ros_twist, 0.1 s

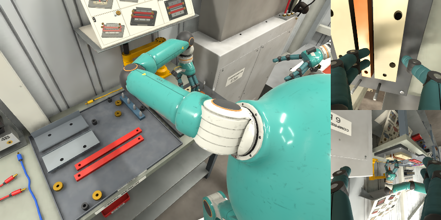R 398 -284 152, 26 79 -56, -95 31 0, 126, tips 0 -75 146, 12 74 147, -12 74 147. L 492 129 56, -19 -5 -98, 91 37 -19, 58, tips 0 38 145, 12 -37 146, -12 -37 146. Base. Camera -146 431 683, 64 -20 -74, -29 -96 0

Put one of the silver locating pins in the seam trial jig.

right_twist: {linear: {x: 0.000, y: 0.000, z: 0.000}, angular: {x: 0.00, y: 0.00, z: 0.00}}
right_gripper: {position: 0.126}
right_thumb: {thumb_x: 0.000, thumb_y: 0.000, thumb_z: 0.000}
right_index: {index_x: 0.000, index_y: 0.000, index_z: 0.000}
right_middle: {middle_x: 0.000, middle_y: 0.000, middle_z: 0.000}
left_twist: {linear: {x: -0.007, y: 0.016, z: 0.038}, angular: {x: 0.09, y: -0.25, z: -0.01}}
left_gripper: {position: 0.058}
left_thumb: {thumb_x: 0.000, thumb_y: 0.000, thumb_z: 0.000}
left_index: {index_x: 0.000, index_y: 0.000, index_z: 0.000}
left_middle: {middle_x: 0.000, middle_y: 0.000, middle_z: 0.000}
cmd_vel: {linear: {x: 0.000, y: 0.000}, angular: {z: 0.00}}
